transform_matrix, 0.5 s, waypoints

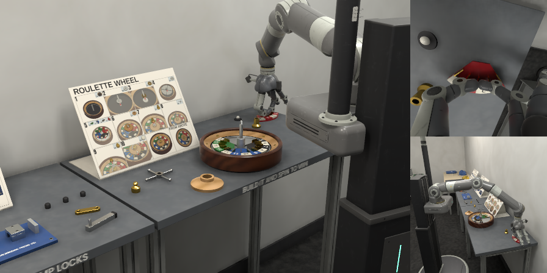R 780 -156 18, 2 -4 -100, 42 -90 5, 0, tips 0 -12 158, 30 125 157, 0 8 161, -30 125 157. Base. Camera -1041 952 701, 85 -39 -35, -41 -91 0
matrix: 0.905 0.424 0.017 0.780 0.425 -0.904 -0.044 -0.156 -0.003 0.047 -0.999 0.018; gripper: 0.000; thumb: 0.000 -0.012 0.158; index: 0.030 0.125 0.157; middle: 0.000 0.008 0.161; ring: -0.030 0.125 0.157
base: 0.000 0.000 0.000

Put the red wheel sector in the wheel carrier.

matrix: 0.905 0.424 0.018 0.780 0.425 -0.904 -0.044 -0.156 -0.003 0.048 -0.999 0.026; thumb: 0.000 0.001 0.150; index: 0.030 0.113 0.167; middle: 0.000 -0.014 0.146; ring: -0.030 0.113 0.166
